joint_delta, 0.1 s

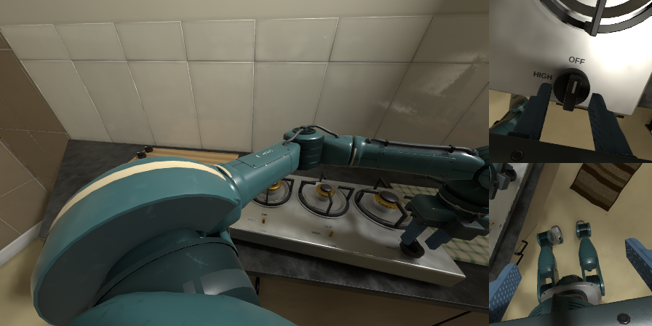R joints 141 20 -97 69 -47 116 -124, 403 -107 479, 0 0 -100, 0 -100 0, 110. L joints 87 16 -82 74 85 -96 104, 533 58 125, 0 0 -100, 73 -69 0, 40. Torso joints 402. Base. Head 60 34. Camera 73 77 489, 41 72 -56, 87 -50 0

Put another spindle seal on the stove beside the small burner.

R500499500499500500500500 L516526515523513476504500
